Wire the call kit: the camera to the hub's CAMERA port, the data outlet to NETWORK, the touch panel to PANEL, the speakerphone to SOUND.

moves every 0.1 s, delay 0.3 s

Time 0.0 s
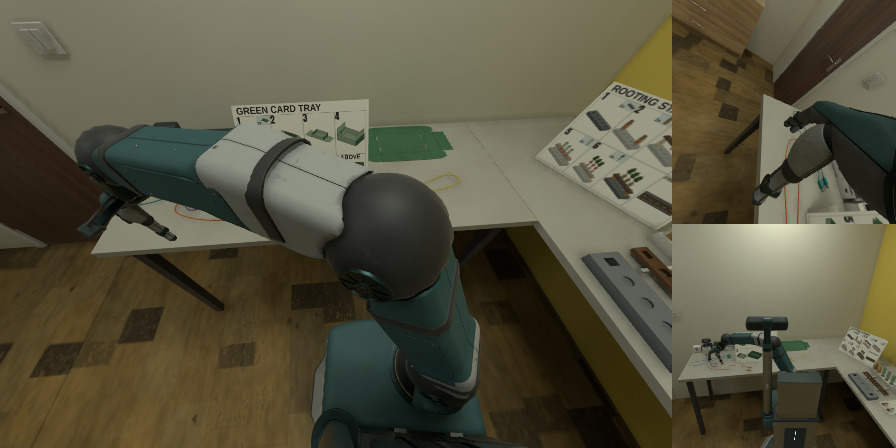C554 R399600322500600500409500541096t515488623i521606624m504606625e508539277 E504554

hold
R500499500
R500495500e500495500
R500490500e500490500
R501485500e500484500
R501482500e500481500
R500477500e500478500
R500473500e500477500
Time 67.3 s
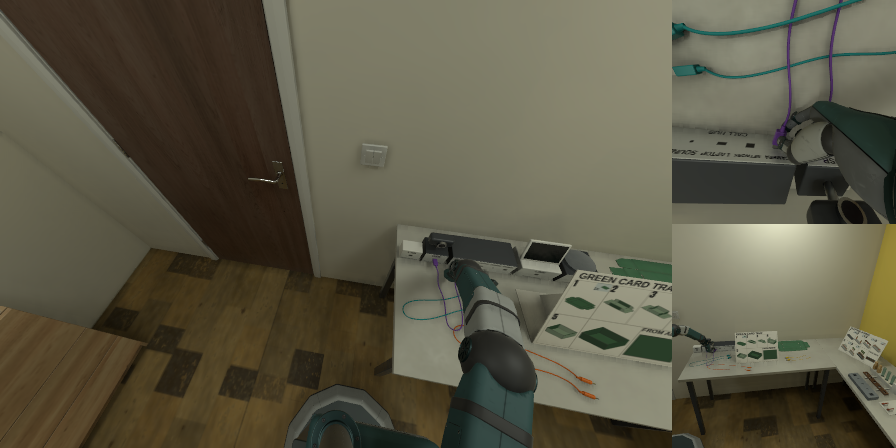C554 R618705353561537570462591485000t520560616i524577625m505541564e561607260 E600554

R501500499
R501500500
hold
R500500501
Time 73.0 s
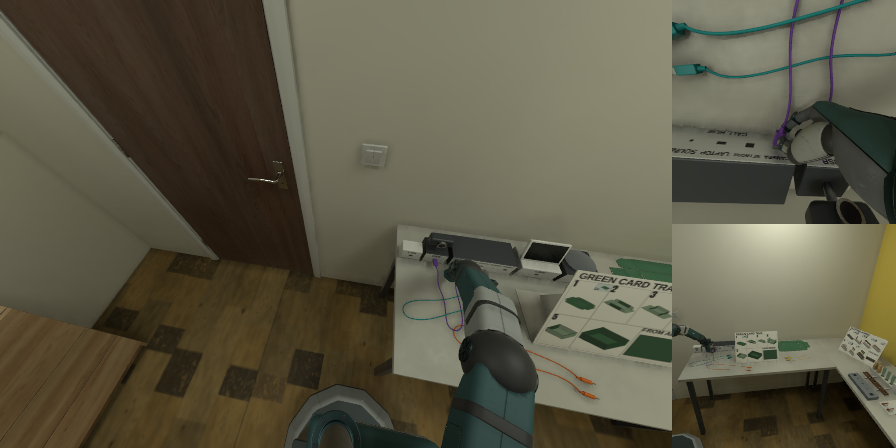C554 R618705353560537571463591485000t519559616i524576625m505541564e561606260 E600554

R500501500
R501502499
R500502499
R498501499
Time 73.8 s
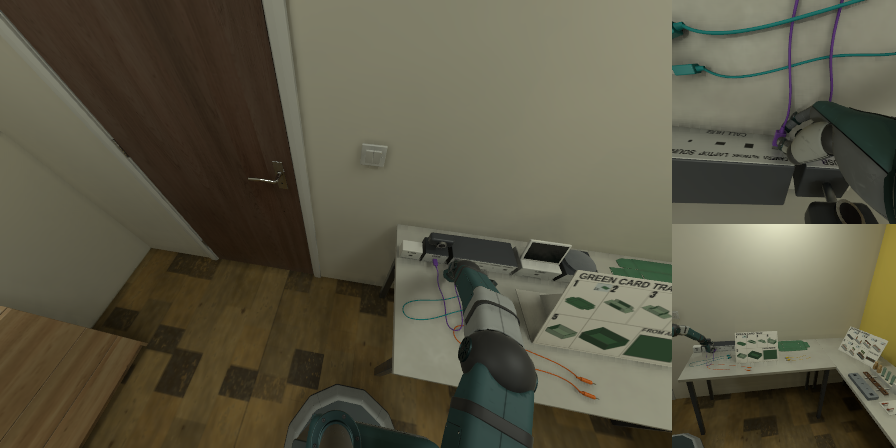C554 R617706353560536571463592485000t519559616i524576625m505541564e560607260 E600554

R500500502
R500500502
hold
R500500501
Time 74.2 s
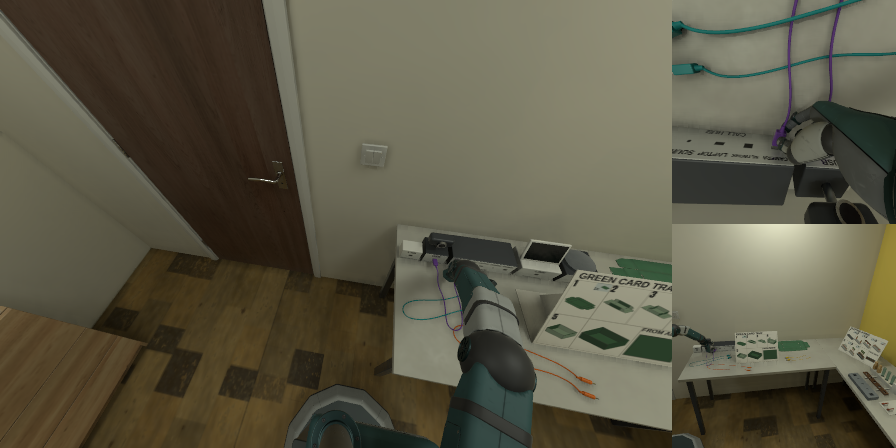C554 R617706353560537571462591485000t520559616i524576625m505541564e560607260 E600554

R499499500
hold
R499499500
R499498499
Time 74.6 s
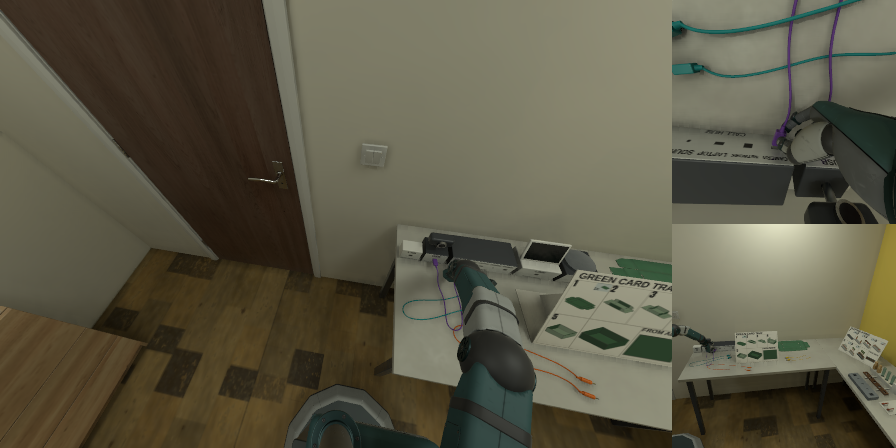C554 R617706353560537571462591485000t520559616i524576625m505541564e560607260 E600554

R499498500
R499499501
R500499502
R500499503
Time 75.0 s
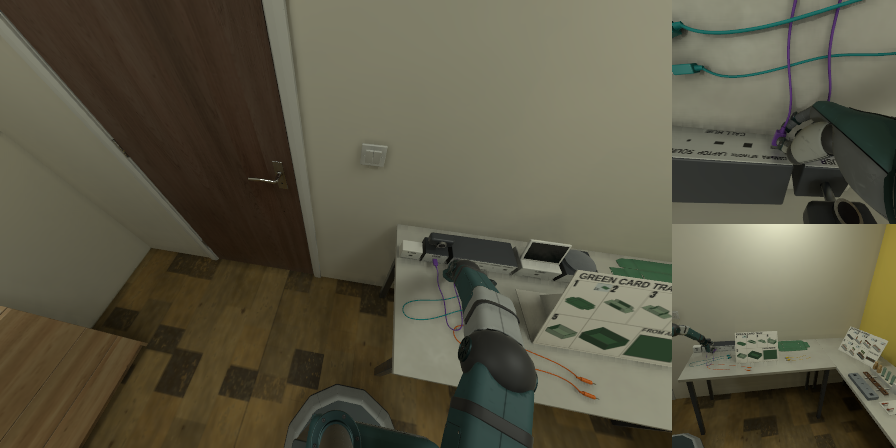C554 R617705353560536571462591485000t520558617i524576625m505541564e560606260 E600554

hold
R500499501
R501499501
hold
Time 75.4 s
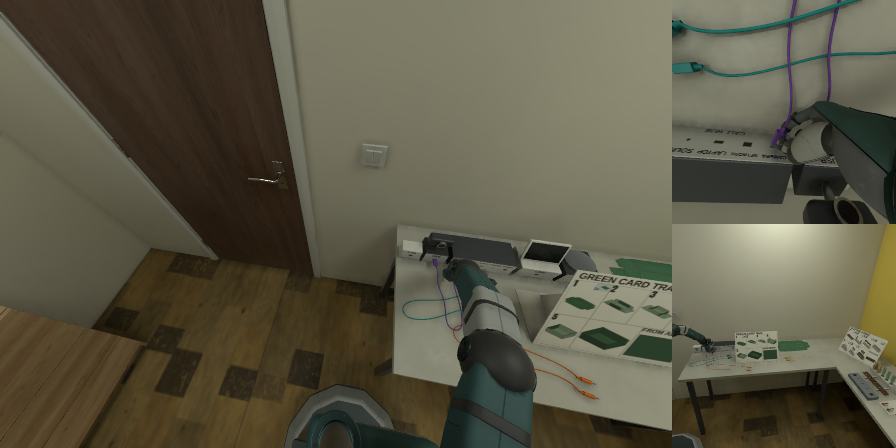C554 R617705354560537571462591485000t520558616i524576625m505541564e560607260 E600554

R501499502
R501500503
R501500503501500500500
hold
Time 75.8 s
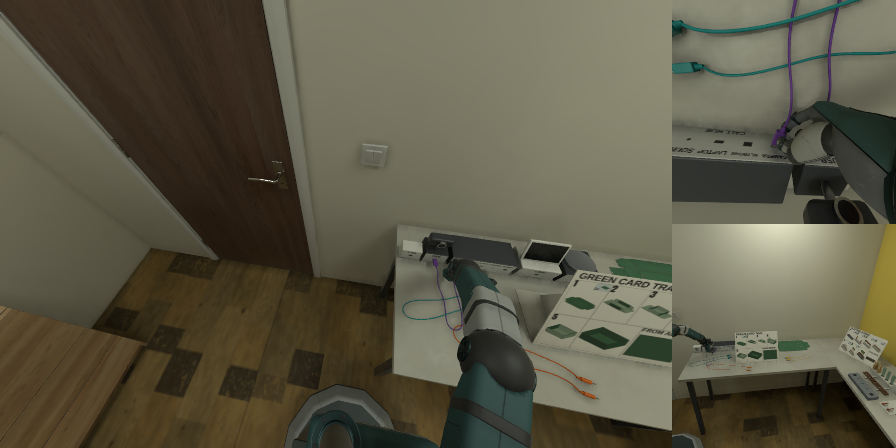C554 R617705354560537571462591485000t520559616i524576625m505541564e560607260 E600554

R500499502
hold
hold
hold
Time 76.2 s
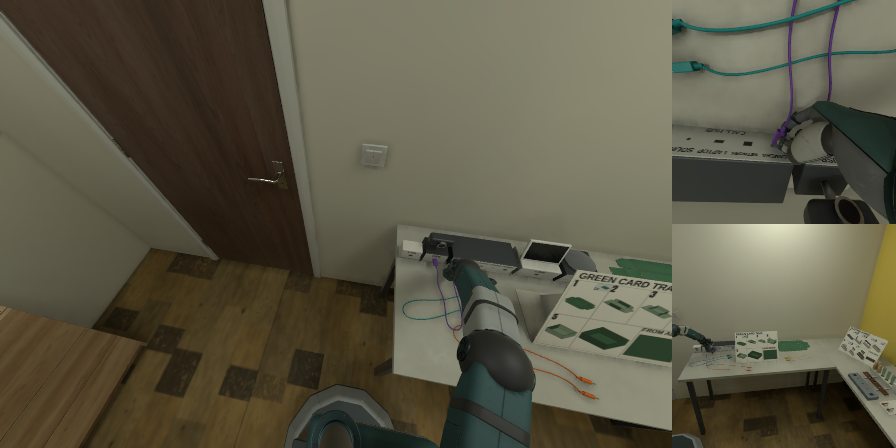C554 R617705354560537571462591485000t520559616i524576625m505541564e560607261 E600554

R500500500
hold
R500500500
R499499499
R500498499
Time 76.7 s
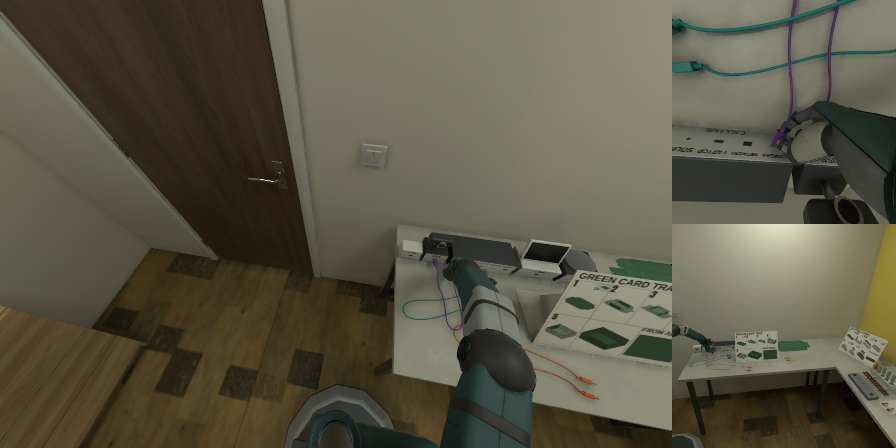C554 R617705354560536571462591485000t520559616i524576625m505541564e560607260 E600554

R500498501
R500499502
hold
R500499502
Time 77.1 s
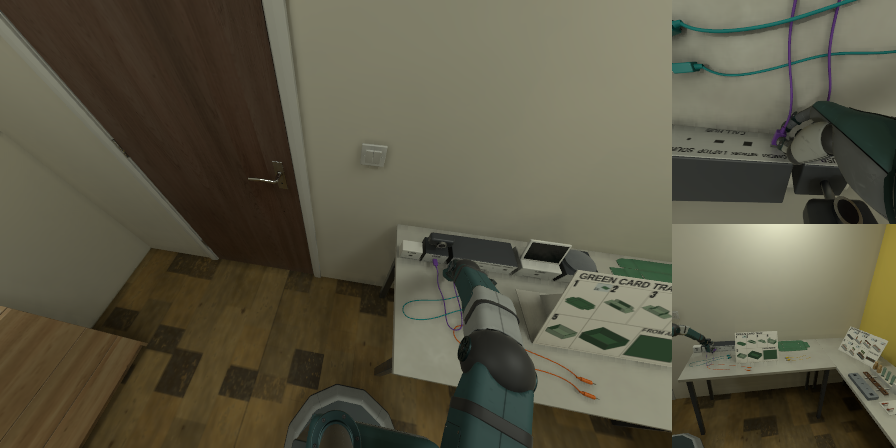C554 R617705353560536571462591485000t520558617i524576625m505541564e560606260 E600554

hold
R501500500
R502500499
hold
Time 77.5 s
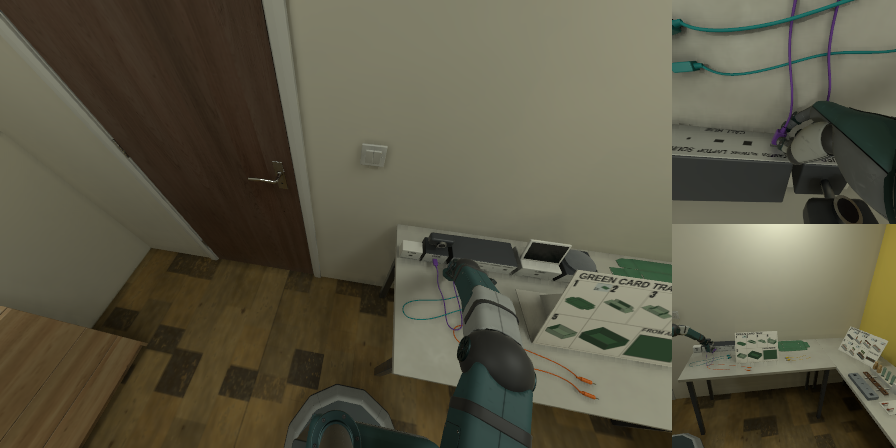C554 R617705354560537571462591485000t520559616i524576625m505541564e560607260 E600554

R500501499
hold
R500501501
R501501501500500500500
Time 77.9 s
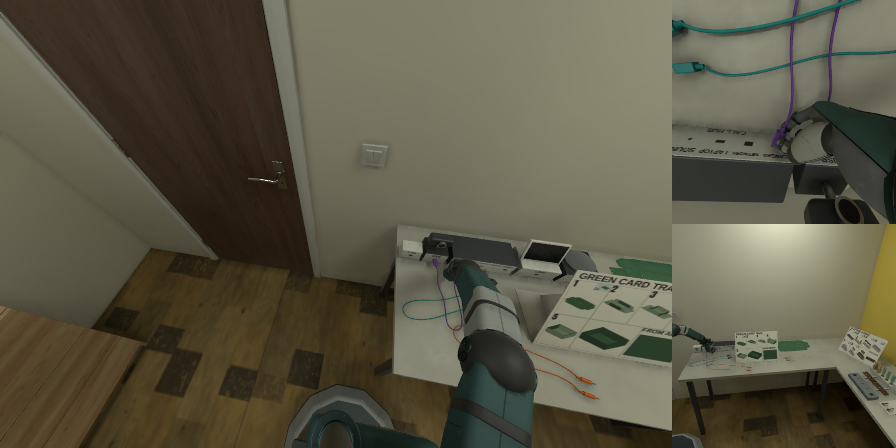C554 R617705353560536571462592485000t519558616i524576625m505541564e560606260 E600554

hold
R500500502
R500500501
R499501500
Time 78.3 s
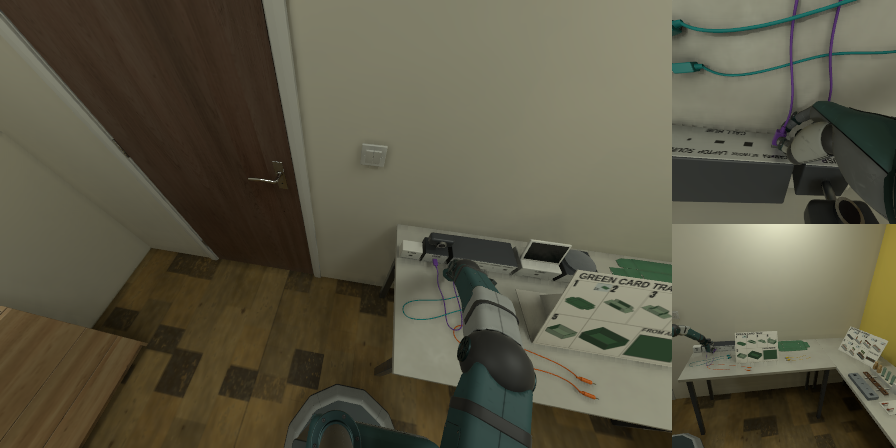C554 R617705354560536571462591485000t520559616i524576625m505541564e560607261 E600554

hold
R499501499
R498500498
R498500500
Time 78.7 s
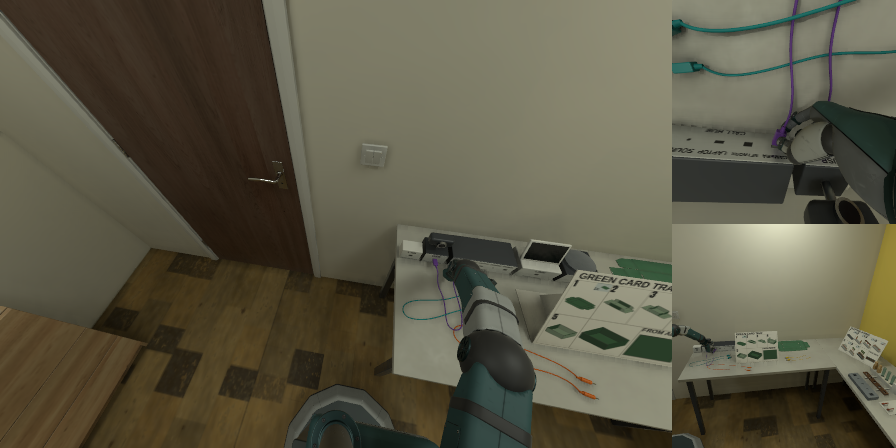C554 R617706354560536571462591485000t520559616i524576625m505541564e560607260 E600554

R498500501
R499499502
hold
R500500503
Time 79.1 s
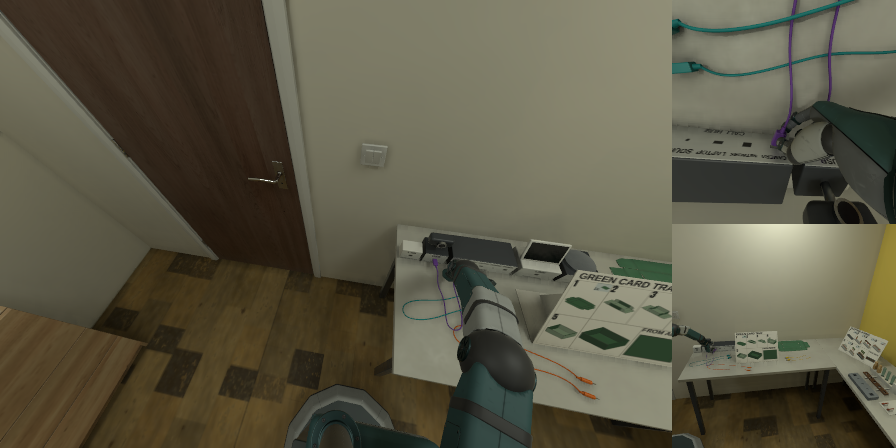C554 R616706353560536571462592485000t519558617i524575625m505541564e560607260 E600554

R500499502
hold
R499498500
R500499500
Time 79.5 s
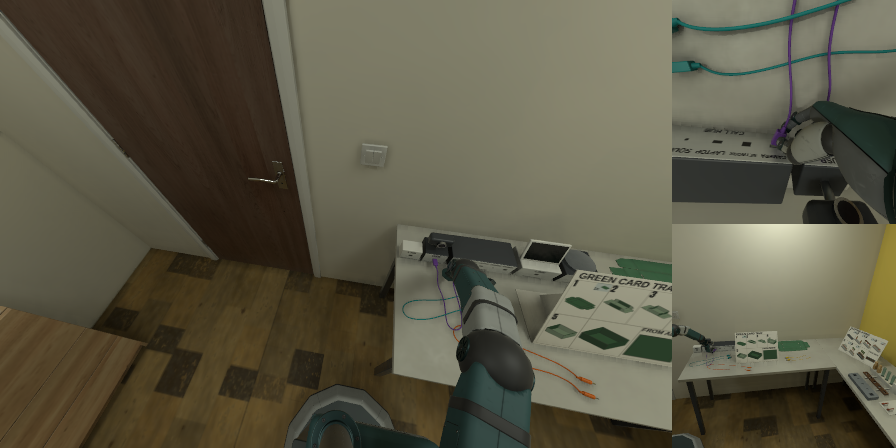C554 R616706354560537571462591485000t520558616i524576625m505541564e560607261 E600554

R500499501
hold
R500499502
R500500503
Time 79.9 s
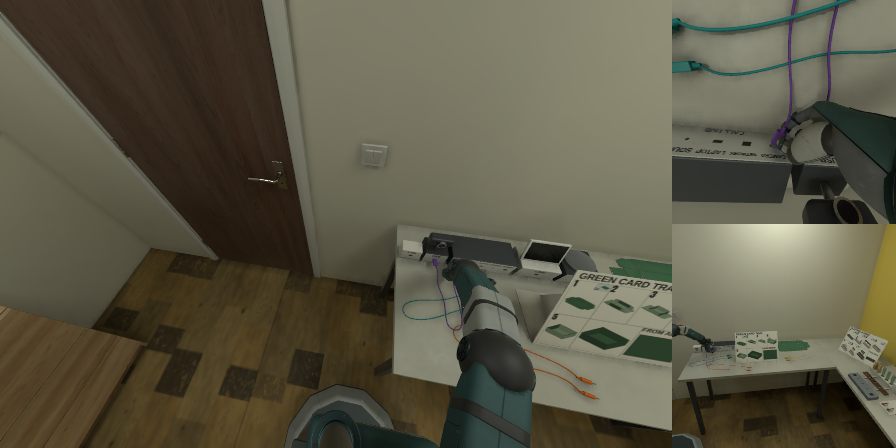C554 R616705354560536571462591485000t520558617i524576625m505541564e560607260 E600554

R500499502
R500497501
R500498500
R500500500
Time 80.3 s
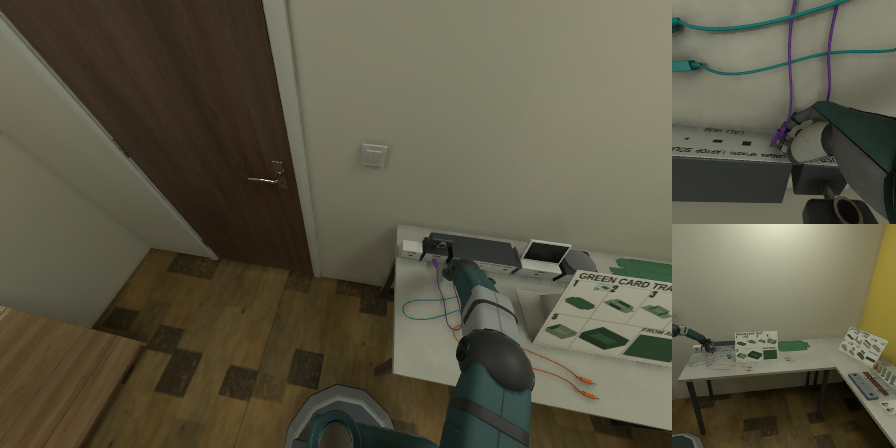C554 R616706354560537571462591485000t520558616i524576625m505541564e560607261 E600554

R500500501
R500500502
hold
R500499502
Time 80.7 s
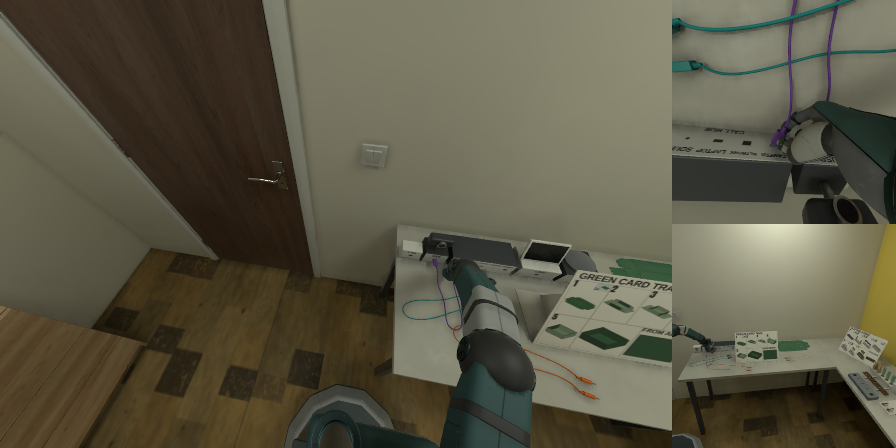C554 R617705354560536571462591485000t520558617i524576625m505541564e560607261 E600554

R501498501
R501499500
hold
R500500502
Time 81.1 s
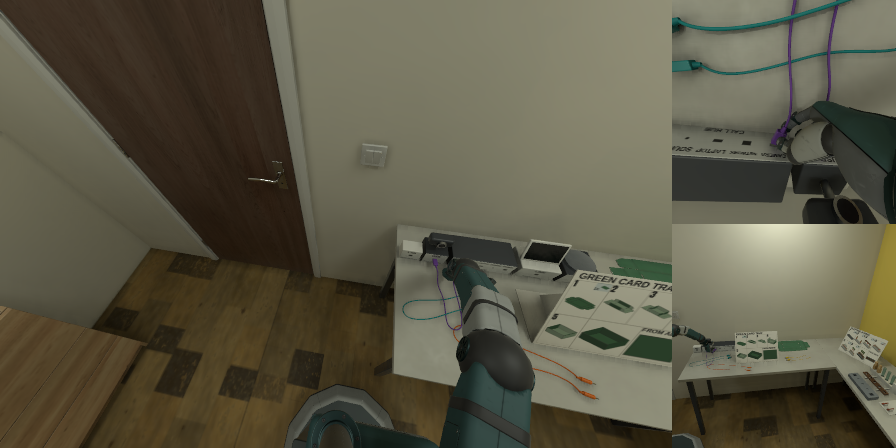C554 R616705354560537571462591485000t520558616i524576625m505541564e560607261 E600554

hold
R501499502
R501499502
hold
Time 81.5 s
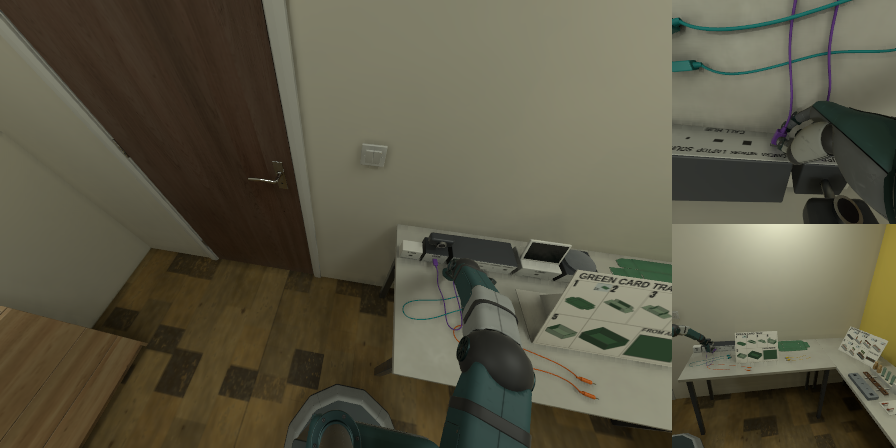C554 R617705354560537571462591485000t520558616i524576625m505541564e560607261 E600554

hold
hold
R500500500
hold
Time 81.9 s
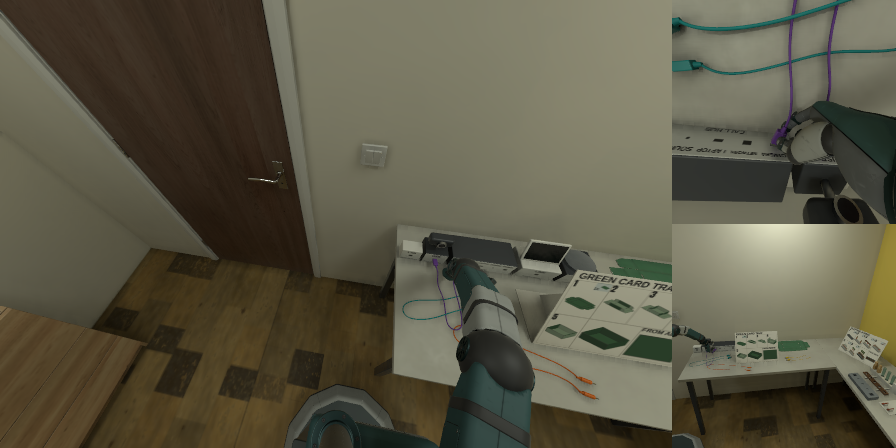C554 R617705354560537571462591485000t520559616i524576625m505541564e560607261 E600554

hold
R500498499
hold
R500499499
R500500498
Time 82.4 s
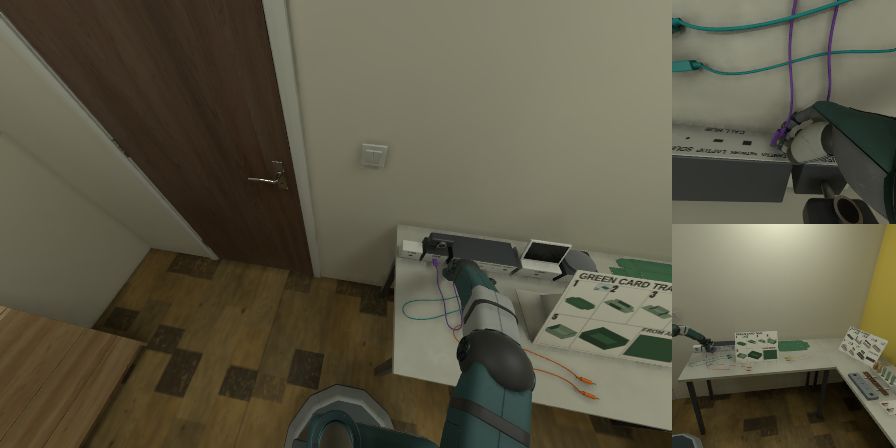C554 R617705354560536571462591485000t520558616i524576625m505541564e560607261 E600554

R501500499
hold
R500499501
hold
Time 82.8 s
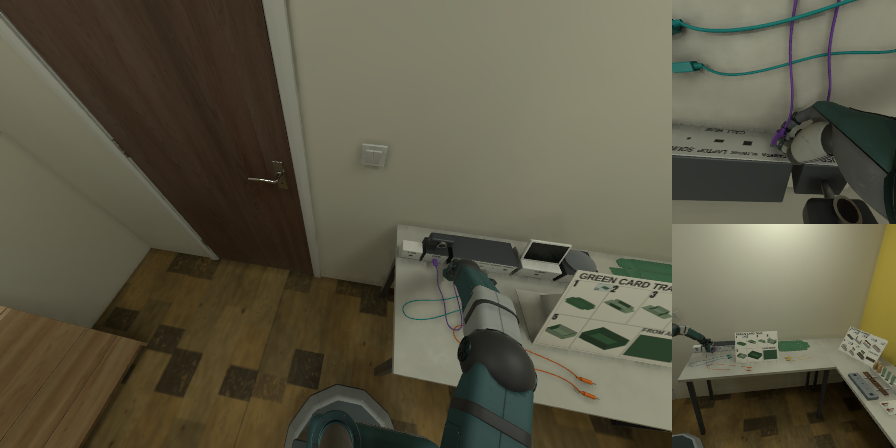C554 R617705353560536571462592485000t519558617i524576625m505541564e560606260 E600554

hold
hold
Rt496482508i500508500
hold
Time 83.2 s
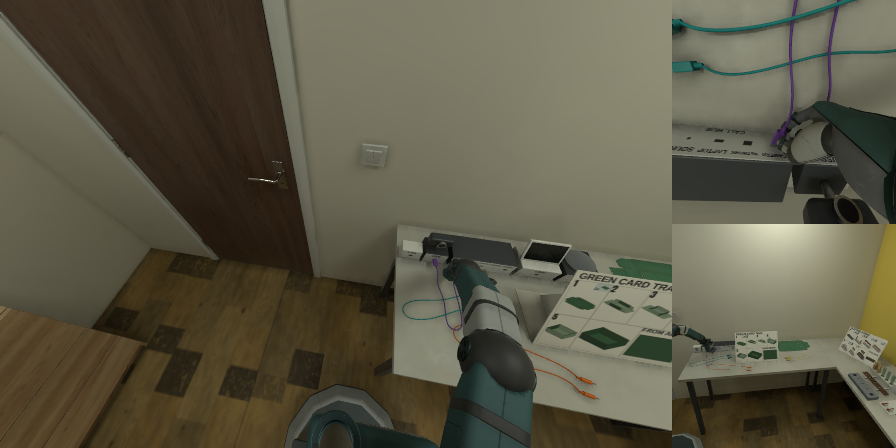C554 R617705354560536571462591485000t519558617i524576625m505541564e560607260 E600554

Rt495482507i500509500
Rt497487503i500504500
Rt497487503i500499500
Rt497488502i500497500
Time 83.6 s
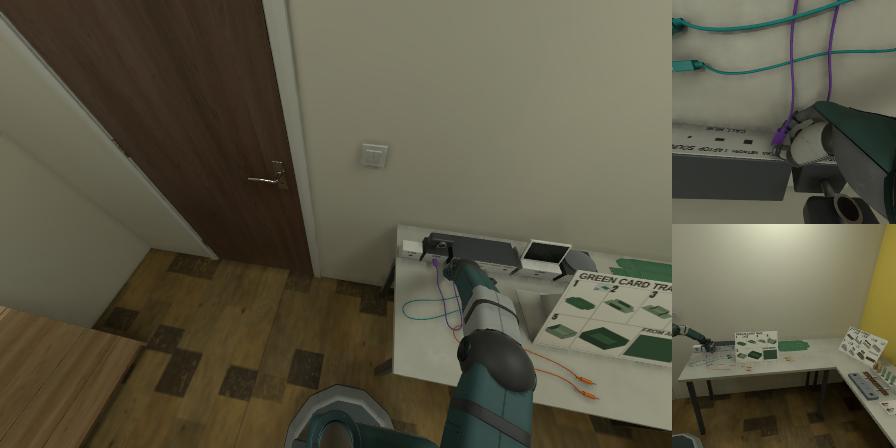C554 R617705354560536571462591485001t517545623i524582625m505541564e560607260 E600554

Rt496491501
Rt496494500
Rt496497500
Rt497502499
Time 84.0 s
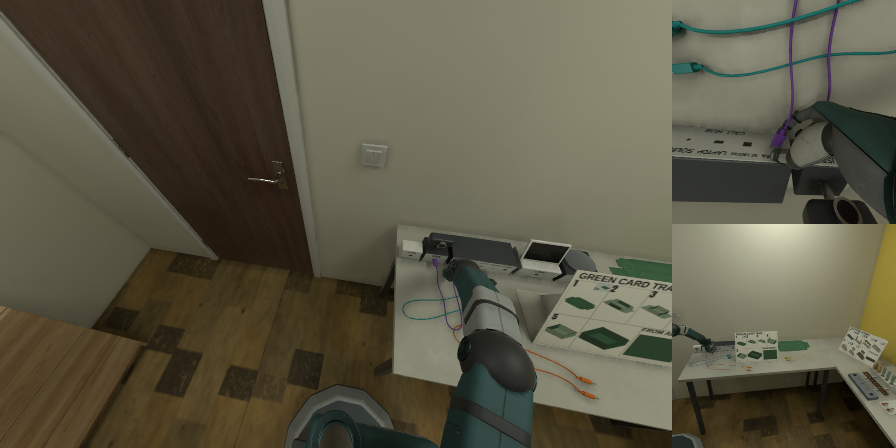C554 R617705353560536571462591485008t516539624i524583625m505541564e560606261 E600554

Rt497506498
Rt497509497
R500500500t498510497
R500501498501503502500t500507498
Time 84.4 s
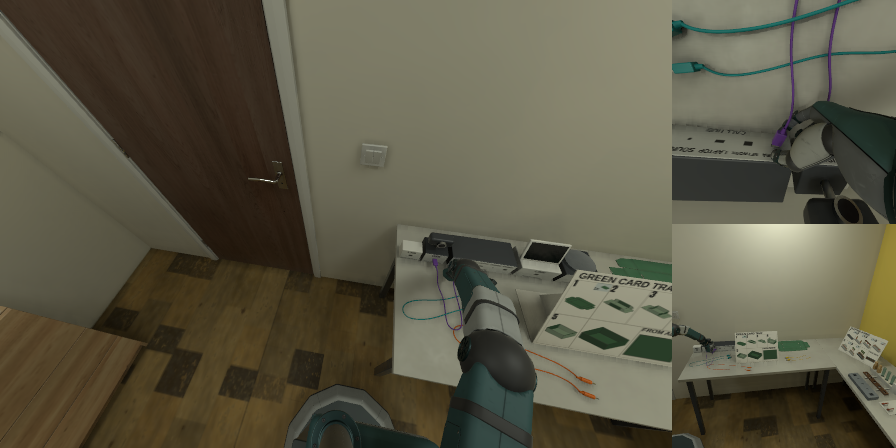C554 R617705354560536571462591485006t516540623i524582625m505541564e560606261 E600554

R500501495502506503500t502498502i499499500
R500502494503509505500t502492503i498499500
R500502493504511506500t501491503
R500502493503510505500t500493502
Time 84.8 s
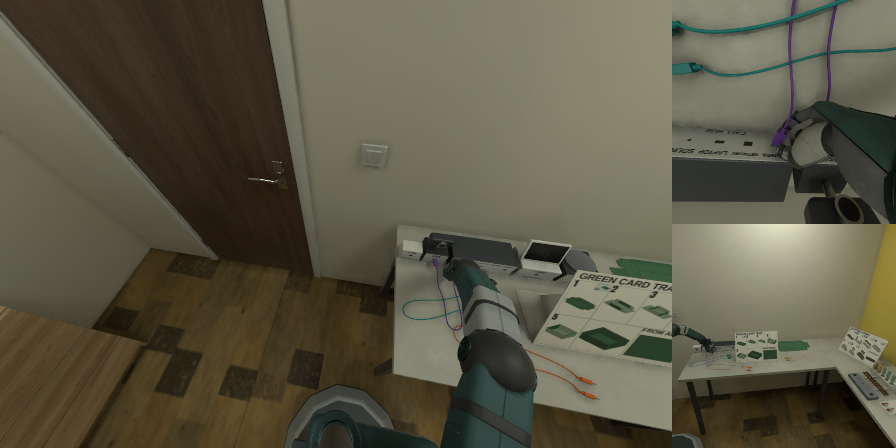C554 R617705353562536570461591487000t514550620i524582625m505541564e560606260 E600554

R501501494503508504500i499500500
hold
R500500498500502501500
hold
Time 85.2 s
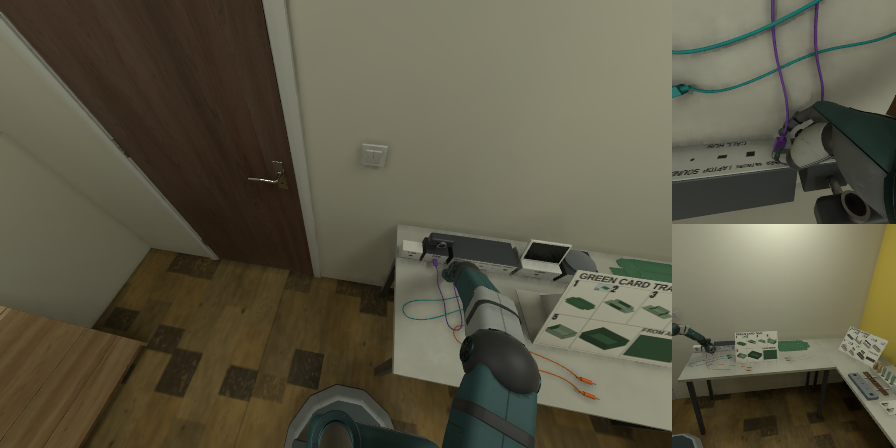C554 R617706351568538563453588497005t515541624i522581625m505541564e560605260 E600554

hold
Rt503511496i500493500
Rt504516494i501496501
Rt503515494i502490499
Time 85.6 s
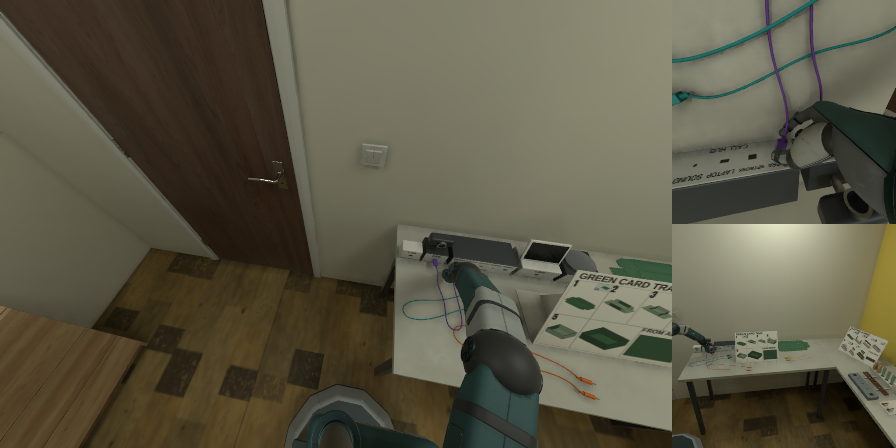C554 R618706350569539561452588499006t515540624i521581625m505541564e561604260 E600554

Rt502510495i501490499
Rt502508495i500490499
Rt502509494i500490498
Rt503512492
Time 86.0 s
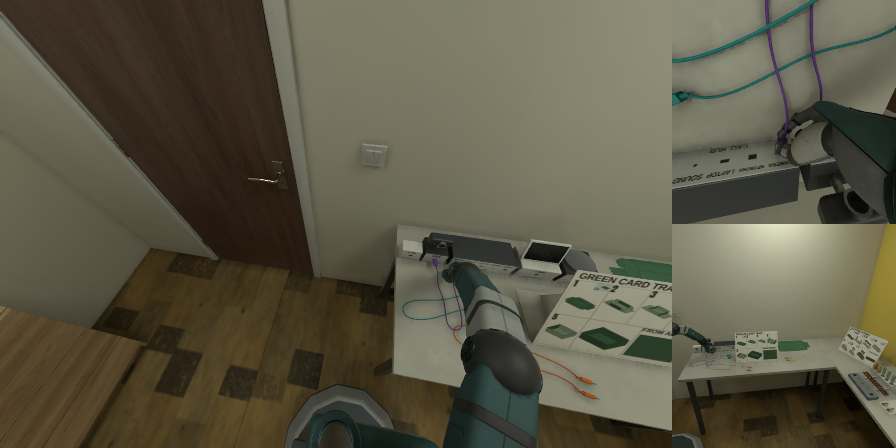C554 R618706350569539561452588499000t518553619i523574625m505541564e560604260 E600554

Rt503514490
Rt504515490
Rt503512493
Rt503509496
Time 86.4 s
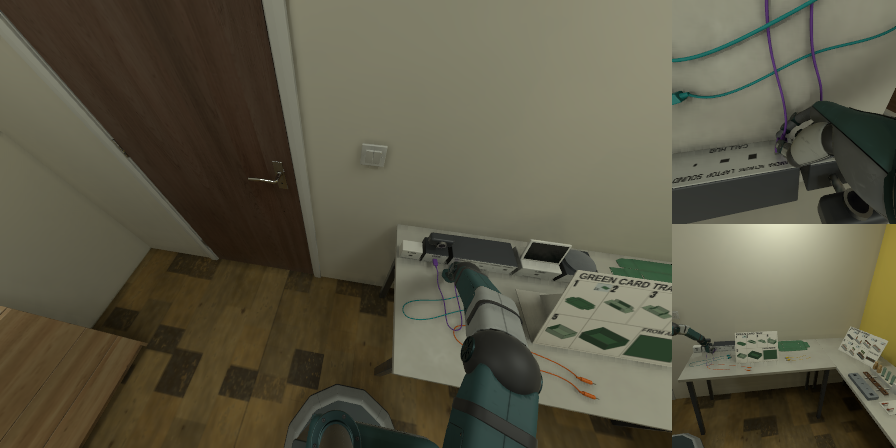C554 R618706350569539561452588499000t518555617i524573625m505541564e560604260 E600554

hold
hold
R502501500
R503502501
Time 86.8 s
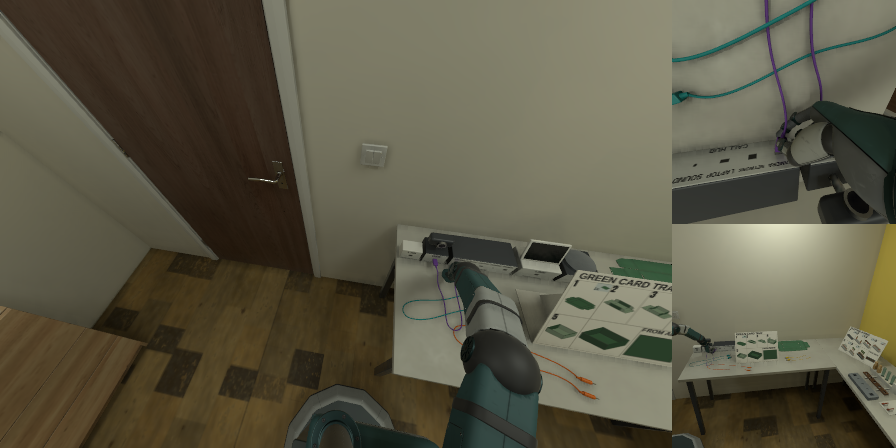C554 R618706350569539561452588499000t519556617i524574625m505541564e560604260 E600554

R503502503
R503501505
R503500506
R502499507
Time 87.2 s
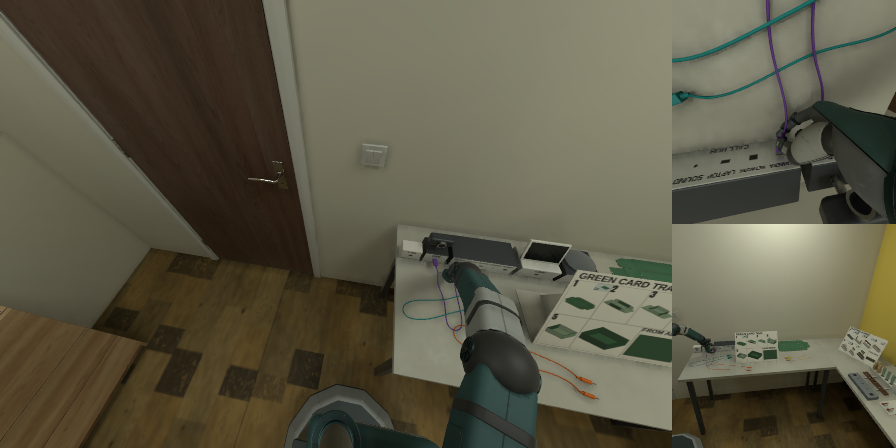C554 R618706350569539561452588499000t519557617i524574625m505541564e561605260 E600554

R502499507t498499500
Rt496497501
Rt493495502
Rt494498501
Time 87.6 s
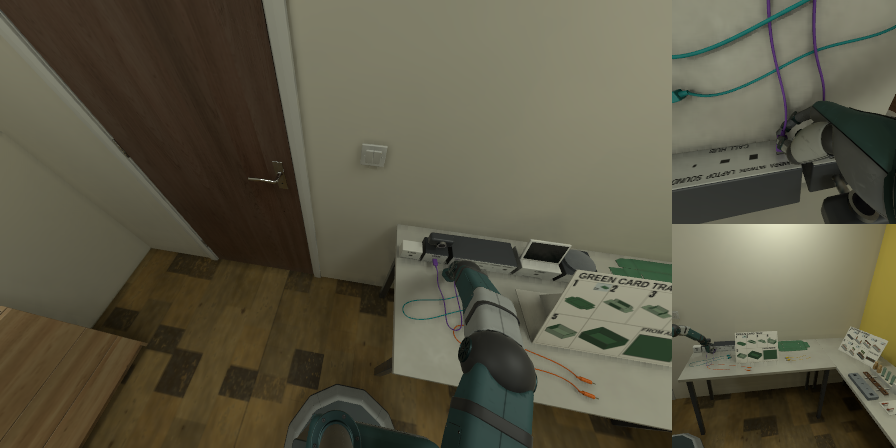C554 R618707351569539561451587499000t521559616i525576625m505541564e561608261 E600554

Rt497502500
Rt502506498
hold
Rt501486505i500506500
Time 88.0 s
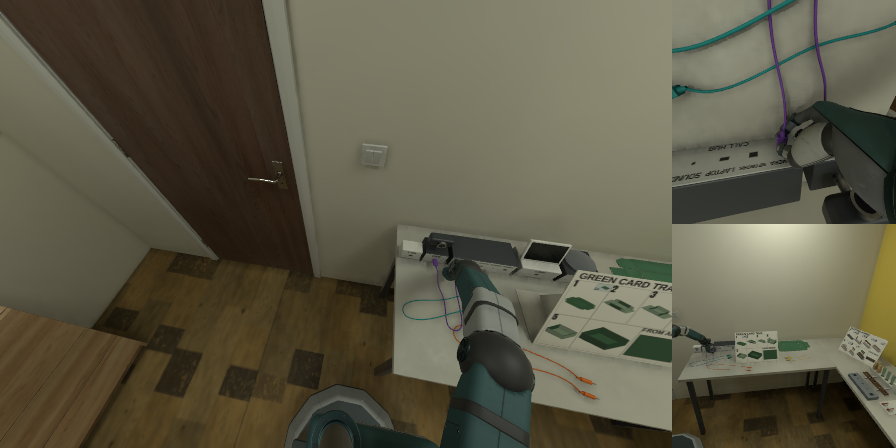C554 R619707352569539561452587499000t514552619i524569625m505541564e561608260 E600554

Rt502480507i500507500
Rt502480506i499507500
Rt500490503i499508500
Rt499502500
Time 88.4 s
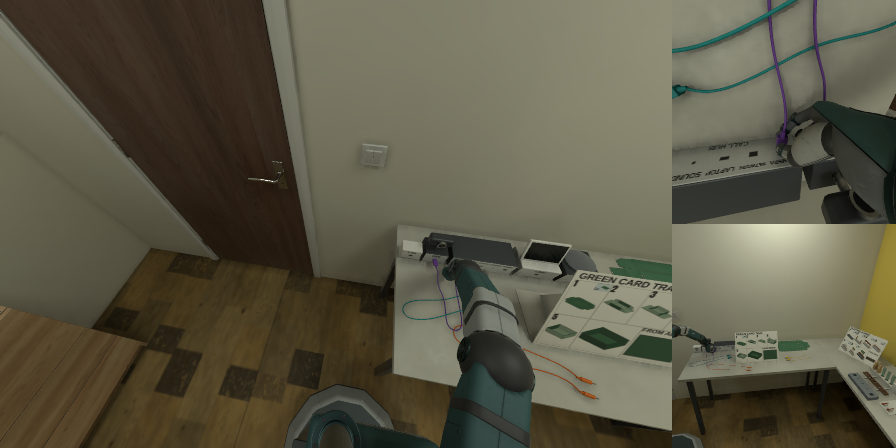C554 R619707352569539561452588499000t515547622i524572625m505541564e561608260 E600554

Rt499506499i499504501
Ri498501501
Rt500503499
hold
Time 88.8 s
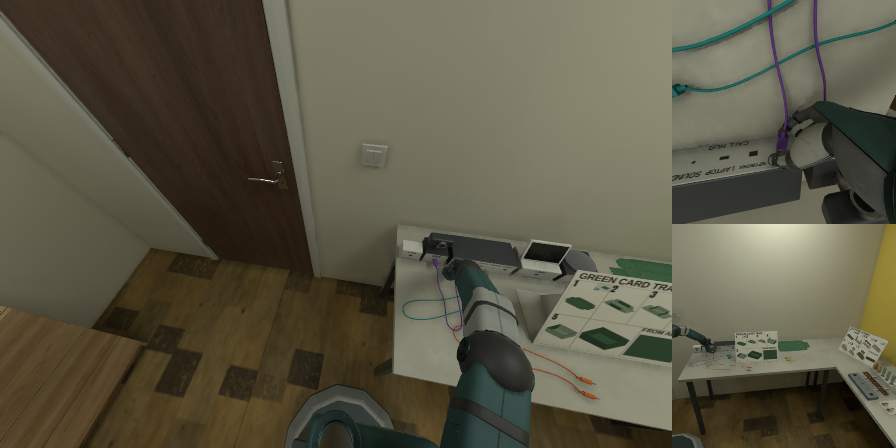C554 R619707352569539561452588499011t515535626i523581625m505541564e561608260 E600554

hold
R499499496
R499498493
R499497491
R498498491
hold
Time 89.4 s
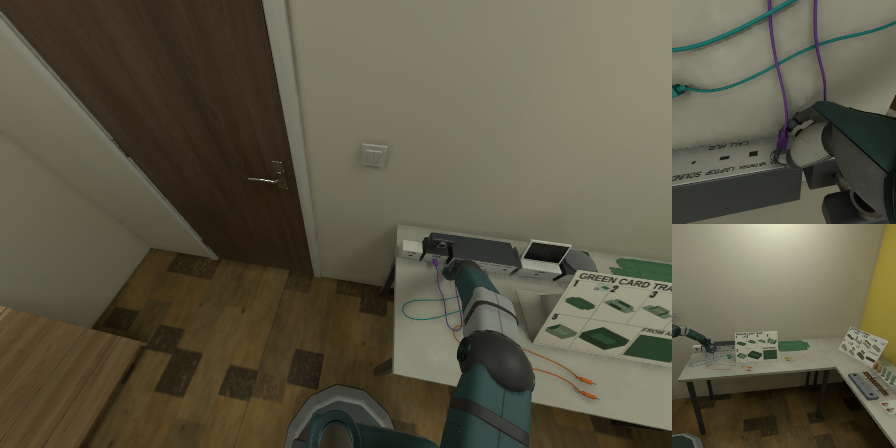C554 R619707352569539561452588499007t515539625i521582626m505541564e561608260 E600554

R499500497
hold
hold
Rt502512496i500493500
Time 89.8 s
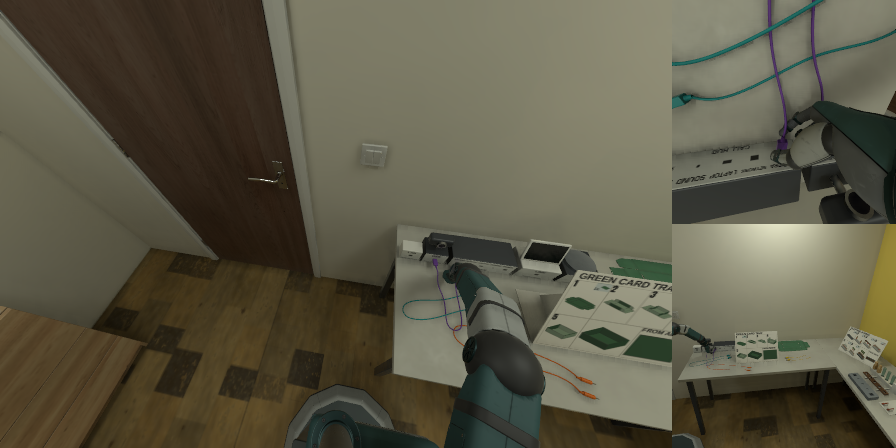C554 R618706349569539561452588499007t515539625i521582626m505541564e561604260 E600554

Rt503515494i501496501
Rt503514494i502490499
Rt502509495i501490499
Rt501506497i500490499
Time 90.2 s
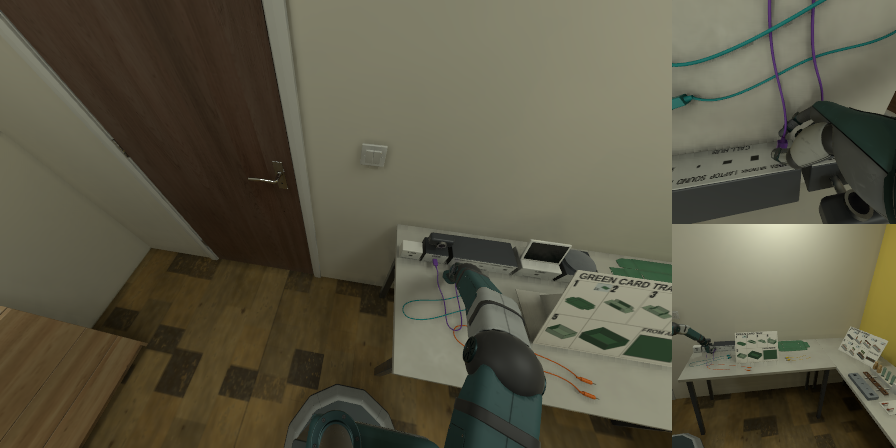C554 R618706349569539561452588499000t517548622i521577626m505541564e561603260 E600554

Rt501508495i500490498
Rt501510493i500490498
Rt502511492
Rt501512492
